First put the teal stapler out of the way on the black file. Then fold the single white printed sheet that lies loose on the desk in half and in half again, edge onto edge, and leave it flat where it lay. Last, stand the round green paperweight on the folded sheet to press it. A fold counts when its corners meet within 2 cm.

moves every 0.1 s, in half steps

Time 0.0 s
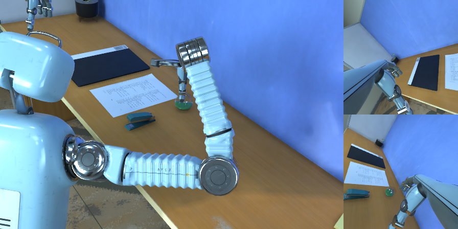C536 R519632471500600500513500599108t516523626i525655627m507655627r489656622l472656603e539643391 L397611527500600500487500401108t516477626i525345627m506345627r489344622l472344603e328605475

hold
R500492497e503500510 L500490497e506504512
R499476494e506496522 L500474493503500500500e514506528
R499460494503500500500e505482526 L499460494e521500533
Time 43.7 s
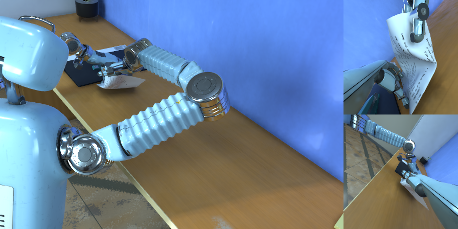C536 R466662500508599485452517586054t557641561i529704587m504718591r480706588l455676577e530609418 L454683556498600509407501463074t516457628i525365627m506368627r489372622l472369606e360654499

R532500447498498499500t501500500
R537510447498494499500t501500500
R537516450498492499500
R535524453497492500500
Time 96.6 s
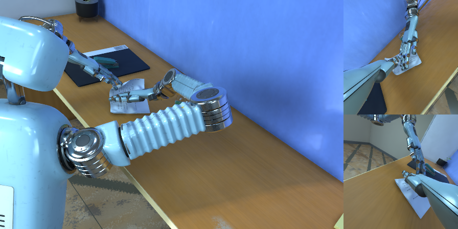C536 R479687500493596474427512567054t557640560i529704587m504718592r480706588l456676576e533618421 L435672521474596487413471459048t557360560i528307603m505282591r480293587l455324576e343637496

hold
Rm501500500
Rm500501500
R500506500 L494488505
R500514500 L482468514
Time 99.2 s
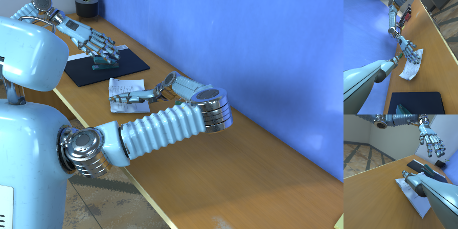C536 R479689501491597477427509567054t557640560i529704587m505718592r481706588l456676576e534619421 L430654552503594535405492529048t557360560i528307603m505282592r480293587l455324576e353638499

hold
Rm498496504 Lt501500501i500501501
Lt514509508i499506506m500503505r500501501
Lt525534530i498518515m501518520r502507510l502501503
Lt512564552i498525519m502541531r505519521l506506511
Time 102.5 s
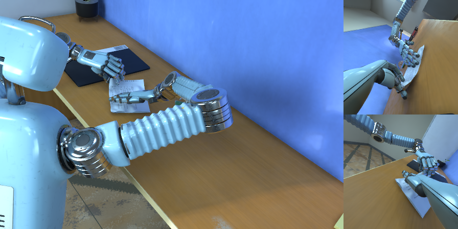C536 R479689501491597477427509567054t557640560i529704587m504718592r481706588l456676576e534619421 L454679550542588521416529546035t516437627i524385627m506385627r488384622l472381606e369660499

hold
L503508500t500495499i500505500m500505500r500505500l500505500
Rr497497505 L507514498
L508510496t500495501i500505500m500505500r500505500l500505500
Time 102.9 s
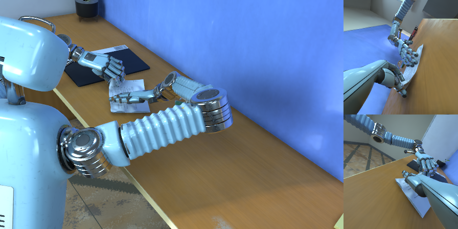C536 R479689501491597477427509567054t557640560i529704587m504718592r481706588l456676576e533619421 L455681550542588521416529546026t516432626i524390627m506389627r488388622l472386606e370661499

L505502496t500496500i500505500m500505500r500505500l500505500
Rm501498504 L504498498t500496500m500505500r500505500l500505500
L503496500t500496499i500504500m500505500r500505500l500505500
L502492497i500505500m500505500r500505500l500505500
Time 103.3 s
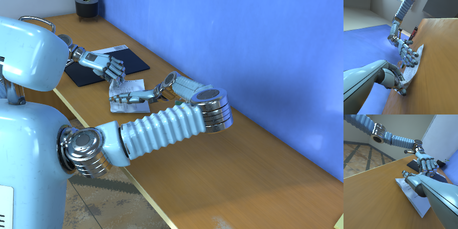C536 R479689501491597477427509567054t557640560i529704587m504718592r480706588l456676576e534619421 L456680549542588521416529546016t516427626i525394627m506395627r489394622l472392606e370661499

L502490497m500505500r500505500l500505500
Rm501497504 L501490498i500504500m500505500r500505500l500505500
L500490500i500504500m500505500r500505500l500505500
L500492500t500499500i500504500m500505500r500505500l501505500
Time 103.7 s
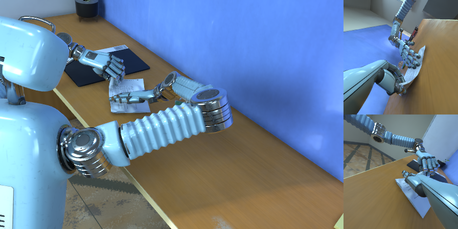C536 R479689501491597477427509567054t557640560i529704587m504718592r480706588l456676576e534619421 L456679549542588521416529546008t517425626i525399627m506401627r489400622l472397606e369660499

Rr497497504 L501494498t500495500i500504500m500505500r500505500l501506500
L501496498i500504500m500505500r500505500l500505500
L498498499t500495499i500504500m500504500r500505500l500505500
Rm501498504 L498498499t500502500i500505500m500504500r500505500l500505500
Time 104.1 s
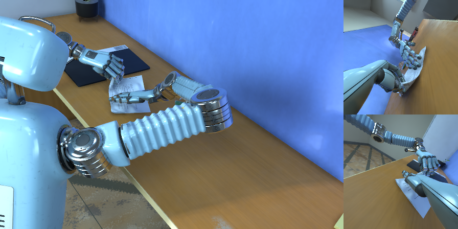C536 R479689501491597477427509567054t557640560i529704587m504718592r480706587l456676576e533619421 L456678548542588521416529546000t516422626i525403628m506407627r489407622l472405606e369660499

Lt500495499i500505500m500504500l500503500
Lt500499500i500506500
Lt500507502i500503500m500499500
Lt500498498i499508498m500503499
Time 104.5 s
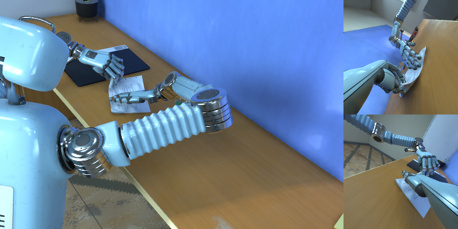C536 R479689501491597477427509567054t557640560i529704587m505718592r480706587l456676576e534619421 L456677548542588521416529546002t516426628i526406629m506408627r489410622l472407606e369660499

Lt500492497i498509497m500504499
Rr498497505 Lt501487495i497510497m500505499
L499500502t501486496
hold
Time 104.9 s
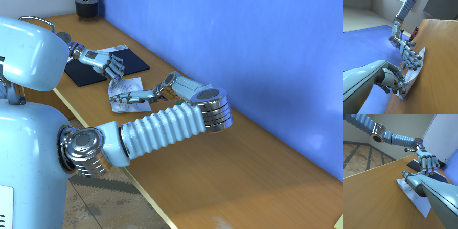C536 R479689501491597477427509567054t557640560i529704587m505718591r480706587l456676576e533619421 L456678548542588521416529546000t516422626i525409628m507410627r489410622l472407606e369660499

Rm500498504
Rr499497506
R501508496
R501492496 L500500500
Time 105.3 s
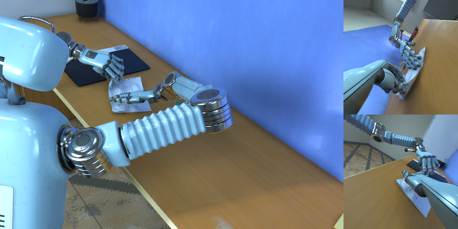C536 R479688501491597477427509567054t557640560i529704587m505718592r479706588l456676576e534619421 L456678548542588521416529546000t516422627i525409628m507410627r489410622l472407606e369660499

R501472496 Li498508497
R515464486m500498502
R535466476m500501498r501501498
R555480463m500502496r502502496
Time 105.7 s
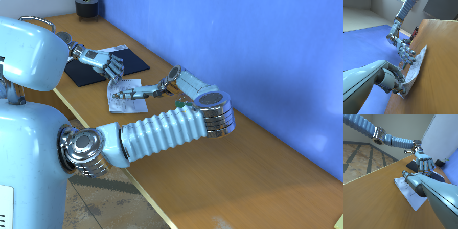C536 R484682497493596475427512567054t557640560i529704587m505717594r479704591l456676576e535619417 L456677548542588521416529546000t516422627i525409628m507410627r489410622l472407606e369660499

R565492456r501502496 L500500500
R562504456 L498500499
R553514462r500501498
R533522475
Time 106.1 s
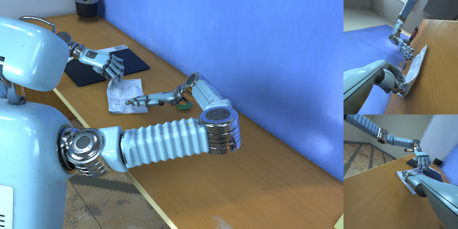C536 R497683488492596475427512567054t557640560i529704587m505718592r480706588l456676576e537622405 L456678548542588521416529546000t516422627i525409628m507410627r489410622l472407606e369660499

R513528490 L500500500
R501530498
R498530499
R498520499
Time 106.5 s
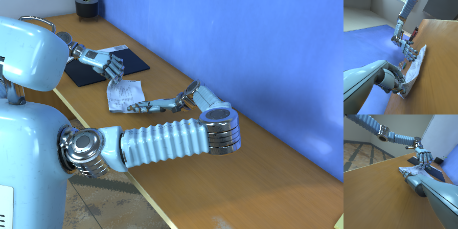C536 R497689488492597475427511567055t557640560i529704587m506719589r481708585l456676576e537622405 L456677548542588521416529546000t516422627i525410628m507410627r489410622l472407606e369660499

Rm499499502r500499502
Rr499498504
Rm498498504
Rm498498505r499497505
Rm498497505r499497506 L500498500501500498500
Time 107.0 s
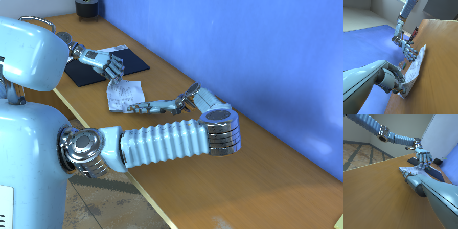C536 R497689488491597477427510567055t557640560i529704587m506719589r481708585l456676576e537623404 L456678548542588521416529546000t516422627i525410628m507410627r489410622l472407606e369660499

R500508500m498497505r499496506 L499494492511506496500
R500512500m498497504r499496506 L498488483523512492500
Rm497497505r499496506 L498484479529514491500
L498484476529516491500
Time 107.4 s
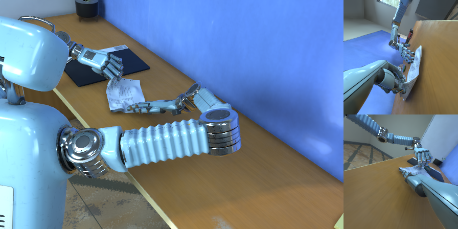C536 R497689488491597478427509567055t557640560i529704587m505718590r481707586l456676576e537623405 L456675546548582531421525556000t516422627i525410628m507410627r489410622l472407606e366662498

Rm497497505r499496507 L498484476530516490500e478506499
L499486477528516489500
L499486477529516491500
Rm497497505r499496507 L498488476529518494500
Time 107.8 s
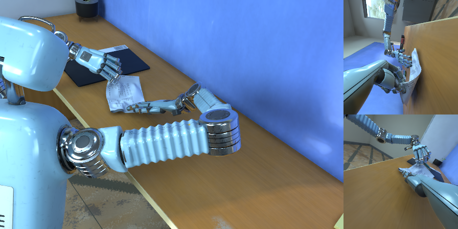C536 R497689488490597478426508567054t557640560i529704587m505718591r480707586l456676576e537623405 L456671541558570542430516569000t516422627i525410628m507409628r489410622l472407606e361664497

L499490474530518497500
Rm496497505r499496508 L500492473530518497500
L500492473530518497500
Rr499495508 L500492473530516497500
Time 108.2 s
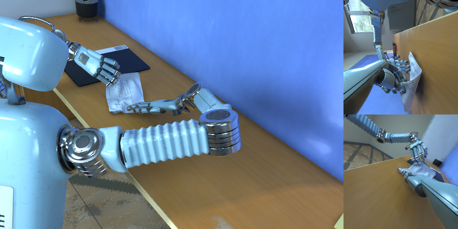C536 R497689488490597478426508567054t557640560i529704587m505718591r480707587l456676576e537623404 L456668535566557549440500580000t516422627i525410628m507409628r489410622l472407606e359665497

Rr499496507 L500494473530516497500
Rm496497505r499495507 L501498471528518499500
L503500470526520502500
Rr500495508 L504502468526522505500
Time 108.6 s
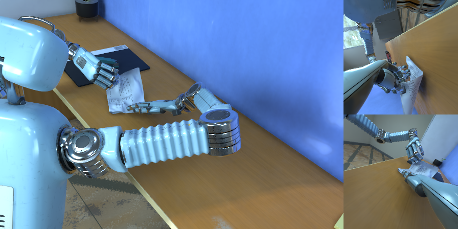C536 R497689488490597478426508567054t557640560i529704587m505718592r480707587l456676576e537623405 L457667530572547551450485585000t515422627i525410628m507409628r489410622l472407606e358666496

Rr500495508 L505504466526522505500
L503508465525522506500e498490503
L503510465525522506500e498488503
L505512466524520508500
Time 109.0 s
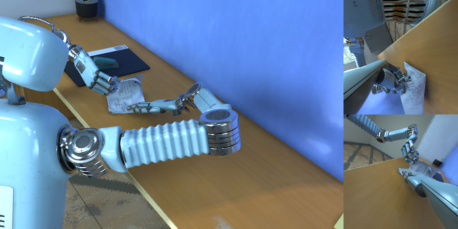C536 R497689488490597478426508567054t557640560i529704587m505718592r480706587l456676576e537623405 L458668522579539548465465587000t515422627i525410628m507409628r489410622l472407606e357664497

Rr500495508 L505514466522518511500
L506518465519516511500
L506520465516514512500
Rr501494508 L505520466516514512500
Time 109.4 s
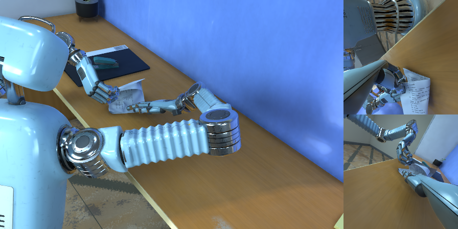C536 R497689488490597478426508567054t557640560i529704587m505718592r480706587l456676576e537623405 L459672513582538543481447583000t515422627i525410628m507409628r489410622l472407606e358663497

L504512478510510507500
hold
Rm496498504r500495508
L500500500
hold
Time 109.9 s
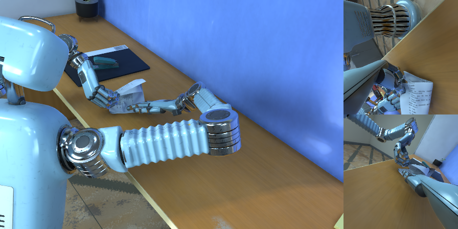C536 R497689488490597478426508567054t557640560i529704587m505718592r481706588l456676576e537623405 L460673510583538541486443581000t515422627i525410628m507409628r489410622l472407606e359663497

R501498496m496497503
R501478496
R506468482r500497506
R512466464m501501498r500500501
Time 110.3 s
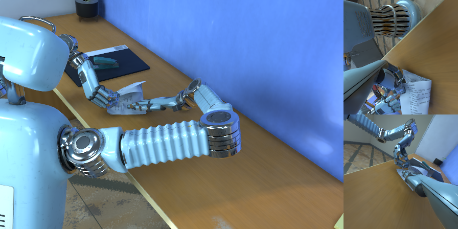C536 R498685486492597475427511567053t557640560i529704587m501715595r480702595l456676576e538623402 L460673511583539541486443581000t515422627i525410628m507409628r489410622l472407606e359663497

R513452462m503503497r500504495
R510432473m503503497r500504494
R507418490r500503495
R504414505m501500500
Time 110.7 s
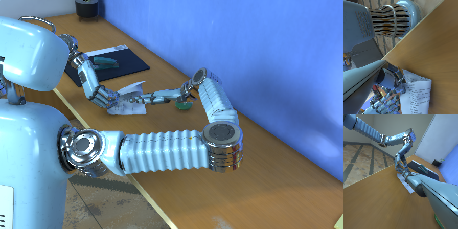C536 R500671480493596475427512567054t557640560i529704587m504718592r480706589l456676576e538626395 L460673510583539541486443581000t515422627i525410628m507409628r489410622l472407606e359663497

R497426528
R490444550
R485472564
R483498570
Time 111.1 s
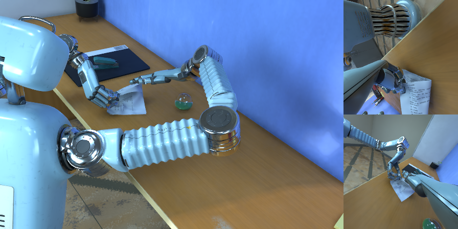C536 R499659490493596474427513567054t557640560i529704587m504718592r480706588l456676576e537621406 L460673511583539541486443581000t515422627i525410628m507409628r489410622l472407606e359663497

R486510562
R489510549
R494506528
hold
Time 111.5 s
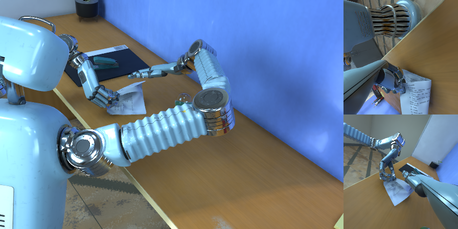C536 R496661501493596473427513567054t557640560i529704587m504718592r480706588l456676576e534616416 L460673511583539541486443581000t515422627i525410628m507409628r489410622l472407606e359663497

R500500500
hold
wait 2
R498498499
hold
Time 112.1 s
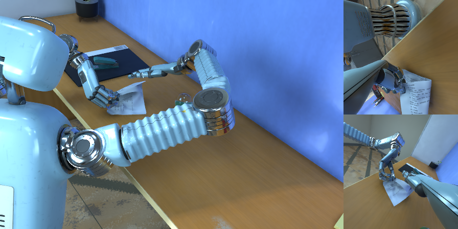C536 R496661501493596474427513567054t557640560i529704587m504718592r480706588l456676576e534616416 L460673511583539541486443581000t515422627i525410628m507409628r489410622l472407606e359663497

hold
R500520510
R500540517
R501544508
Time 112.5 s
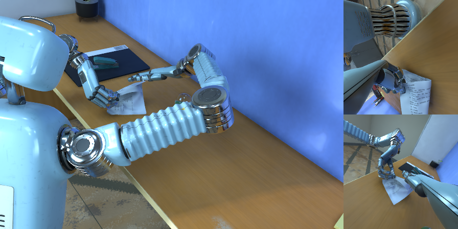C536 R496667503493596474427513567054t557640560i529704587m504718592r480706588l456676576e533616418 L460674511583539541486443581000t515422627i525410628m507409628r489410622l472407606e359663497

R503538492
R504532481 L498502496503504500500
R504528478 L496508495506508499500
R502522477 L494510495506508499500
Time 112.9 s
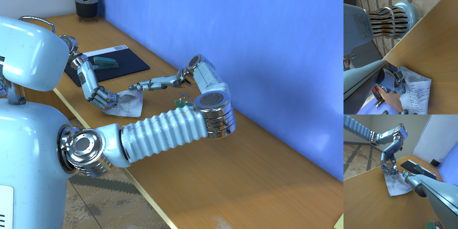C536 R497674499493596474427512567054t557640560i529704587m504718592r480706588l456676576e535618415 L459675510584537539489441580000t515421627i525410628m507409628r489410622l472407606e359663497

R503518480 L494510495506508499500
R503516482 L496510495504508498500
R502516484 L496510495503508500500
R500510490 L497504498503504500500
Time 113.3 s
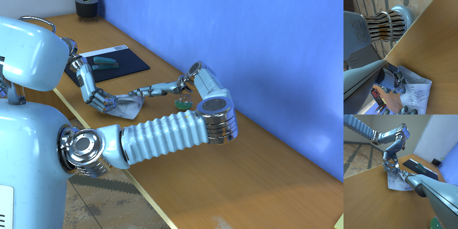C536 R498677496493596474427512567054t557640560i529704587m504718591r480706588l456676576e536620412 L459677509587536535493439579000t515421627i525410628m507409628r489410622l472407606e358664497

L498500499
hold
hold
Rm500499500
hold
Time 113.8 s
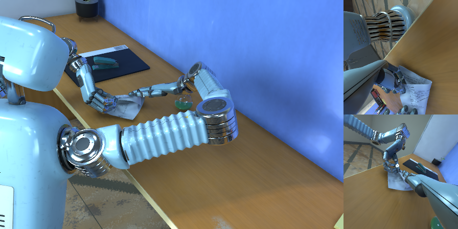C536 R498677495493596474427512567054t557640560i529704587m504718592r480706588l456676576e536620412 L459677509587535535493438578000t515421627i525410628m507409628r489410622l472407606e358665497

hold
hold
hold
R498480509
R496462519
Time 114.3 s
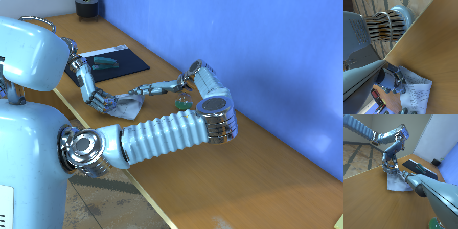C536 R498674497493596474427512567054t557640560i529704587m504717591r480706588l456676576e536619412 L459677509587535535493438578000t515421627i525410628m507409628r489410622l472407606e358665497

R495458521
R495466516m500501500
R498480509
R498492503
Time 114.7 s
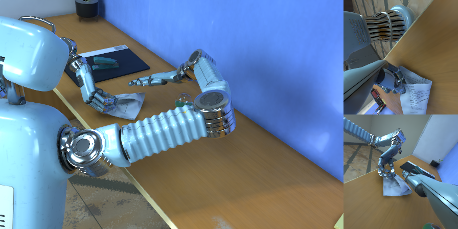C536 R497669500493596474427513567055t557640560i529704587m504718591r480706588l456676576e534618415 L459677509587535536493438578000t515421627i525410628m507409628r489410622l472407606e358665497

hold
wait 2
R501500498
R504502498500504497500
R508504499502508494500
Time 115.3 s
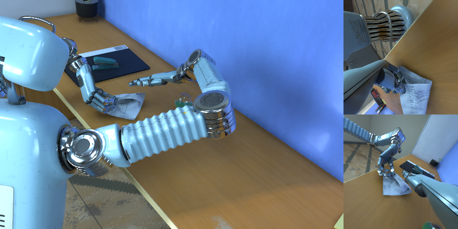C536 R498669500494596474428514568054t557640560i529704587m504718591r480706588l456676576e535618415 L459677509587535535493438578000t515421627i525410628m507409628r489410622l472407606e358665497

R510504500503512492500
R511504498504516491500
R512506501507518490500
R509506502509518492500
